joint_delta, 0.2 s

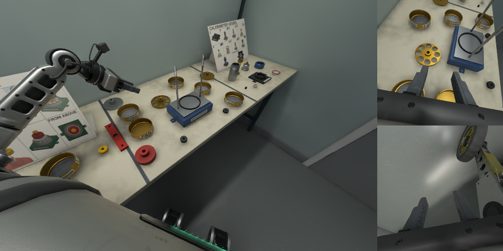R joints -39 15 6 77 -141 33 -55, 95 -328 488, 18 11 -98, -50 87 0, 50. L joints -2 64 17 109 -99 67 -17, 468 389 982, 64 -33 -69, -46 -89 0, 46. Torso joints 403. Base. Camera 113 25 1272, 61 21 -76, 33 -94 0

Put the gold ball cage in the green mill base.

L602490365441463457506500 B500500500
